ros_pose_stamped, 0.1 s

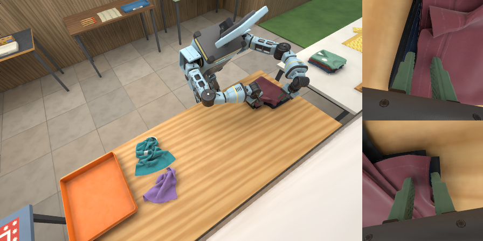R 529 34 854, 0 36 -93, 0 -93 -36, 24. L 614 227 861, -24 0 -97, -97 -10 24, 23. Base. Camera 985 -817 1874, -52 24 -82, 52 85 -8
right_pose: {position: {x: 0.5288, y: 0.0338, z: 0.8535}, orientation: {x: -0.983, y: 0.000, z: 0.002, w: 0.183}}
right_gripper: {position: 0.0243}
left_pose: {position: {x: 0.6142, y: 0.2267, z: 0.8605}, orientation: {x: 0.735, y: -0.667, z: -0.089, w: 0.081}}
left_gripper: {position: 0.0230}
base: {forward: 0.0000, left: 0.0000, turn_left: 0.000}

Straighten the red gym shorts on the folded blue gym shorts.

right_pose: {position: {x: 0.5283, y: 0.0326, z: 0.8530}, orientation: {x: -0.992, y: 0.000, z: 0.000, w: 0.126}}
right_gripper: {position: 0.0263}
left_pose: {position: {x: 0.6151, y: 0.2268, z: 0.8595}, orientation: {x: 0.739, y: -0.669, z: -0.062, w: 0.056}}
left_gripper: {position: 0.0255}
base: {forward: 0.0001, left: 0.0000, turn_left: 0.000}
